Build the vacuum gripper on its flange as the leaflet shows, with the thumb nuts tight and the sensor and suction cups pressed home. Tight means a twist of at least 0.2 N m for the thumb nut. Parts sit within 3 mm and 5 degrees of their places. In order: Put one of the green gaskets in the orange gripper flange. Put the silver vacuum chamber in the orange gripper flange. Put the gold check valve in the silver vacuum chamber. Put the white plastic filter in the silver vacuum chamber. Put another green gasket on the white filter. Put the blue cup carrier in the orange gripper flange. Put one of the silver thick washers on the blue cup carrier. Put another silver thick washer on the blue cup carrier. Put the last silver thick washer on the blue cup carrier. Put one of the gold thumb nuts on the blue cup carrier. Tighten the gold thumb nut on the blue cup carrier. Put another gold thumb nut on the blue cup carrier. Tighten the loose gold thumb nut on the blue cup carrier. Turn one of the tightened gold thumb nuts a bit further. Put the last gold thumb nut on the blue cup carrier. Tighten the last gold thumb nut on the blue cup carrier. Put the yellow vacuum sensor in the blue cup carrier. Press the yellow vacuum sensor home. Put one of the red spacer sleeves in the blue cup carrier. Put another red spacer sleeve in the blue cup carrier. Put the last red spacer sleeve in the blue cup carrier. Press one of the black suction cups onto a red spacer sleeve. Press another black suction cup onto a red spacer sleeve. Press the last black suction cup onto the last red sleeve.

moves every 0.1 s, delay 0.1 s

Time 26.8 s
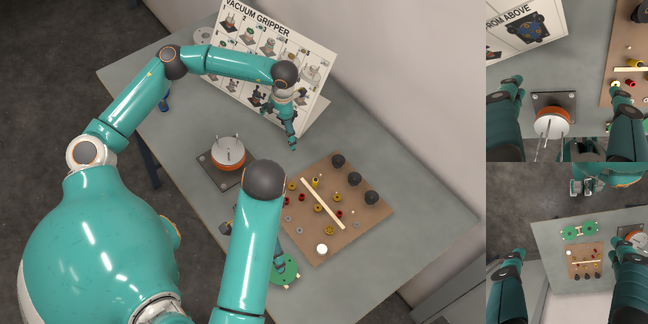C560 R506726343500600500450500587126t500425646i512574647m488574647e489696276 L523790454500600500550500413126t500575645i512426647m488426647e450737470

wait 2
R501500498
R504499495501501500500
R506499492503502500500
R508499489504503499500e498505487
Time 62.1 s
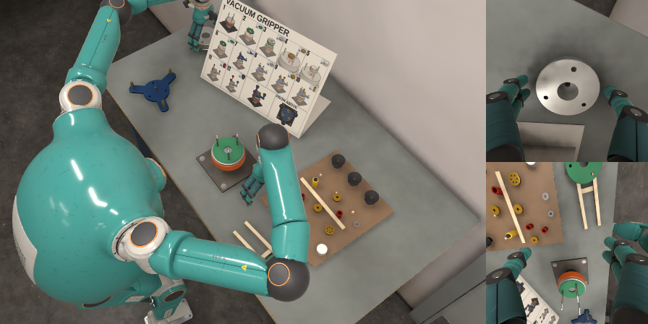C560 R513778398499600501413500450112t500435646i512564647m488564647e518730323 L462816573500600500560500580116t500567646i512434647m488434647e403747530

hold
hold
Lt500494500i500504500m500504500
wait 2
Li500504500m500504500
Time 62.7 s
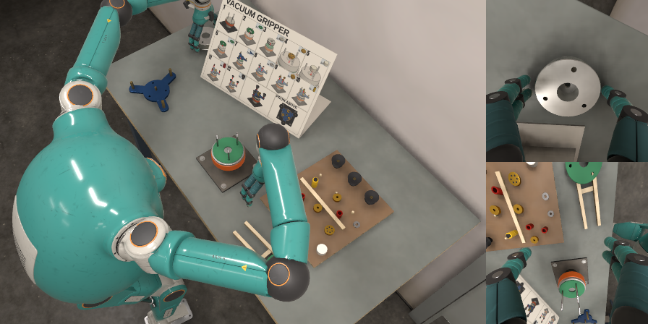C560 R513778398499600501413500450112t500435646i512564647m488564647e518730323 L462816573500600500560500580106t500561646i512438647m488438647e403747530

Lt500499500
Lt500499500i500504500m500504500
Lt500498500i500504500m500504500
Lt500497500
Lt500497500i500504500m500504500
Lt500497500i500504500m500504500
Lt500497500i500504500m500504500
Lt500497500i500504500m500504500
Lt500497500i500504500m500504500
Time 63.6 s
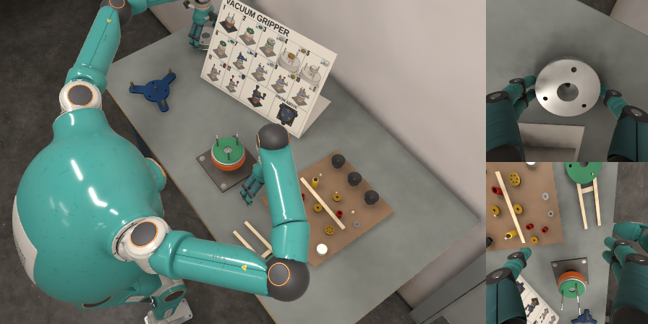C560 R513778398499600501413500450112t500435646i512564647m488564647e518730323 L462816573500600500560500580094t500557646i512446647m488446647e403747530

Lt500497500i500504500m500504500
Lt500499500i500504500m500504500
Lt500501500i500499500m500504500
Lt500495500i500503500m500503500
L500500500t500485500i500510500m500509500
Lt500476499i500517500m500516500
Lt500476498i500518499m500518499
Lt500475498i500520499m500519499
L500498500t500475498
L499494499
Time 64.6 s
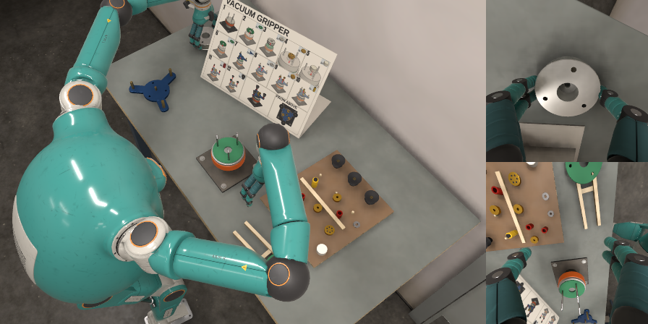C560 R513778398499600501413500450112t500435646i512564647m488564647e518730323 L462816573500600500560500580084t500552645i512451647m488451647e403747530

L499491499
L499488500
L499488500
L499487500
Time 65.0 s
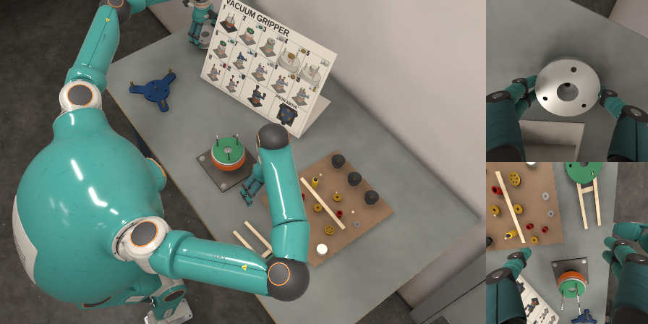C560 R513778398499600501413500450112t500435646i512564647m488564647e518730323 L462814573500600500561500580084t500552645i512451647m488451647e402746530

L499490499
hold
hold
hold
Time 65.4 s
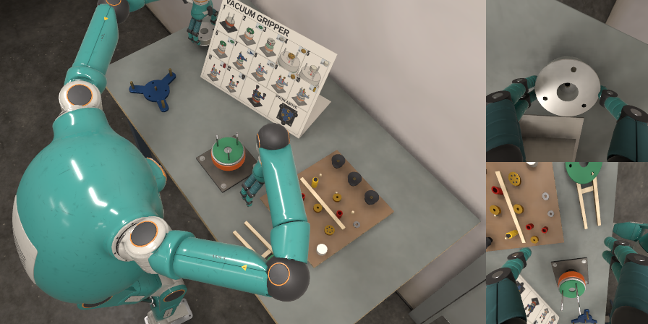C560 R513778398499600501413500450112t500435646i512564647m488564647e518730323 L462810573500600500560500580084t500552645i512451647m488451647e401745530

L495494493500499500500
L488489485500498500500
L481483479500498500500
L478481475500498500500
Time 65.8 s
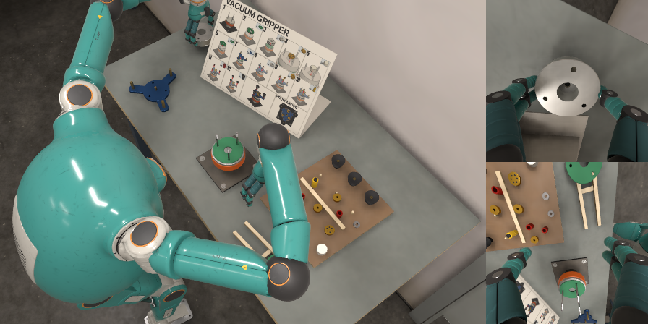C560 R513778398499600501413500450112t500435646i512564647m488564647e518730323 L458808569500600500559500581084t500552645i512451647m488451647e397743530

L477480473500498500500
L477480473500498500500
L476480474499498500500
L477480474499498500500
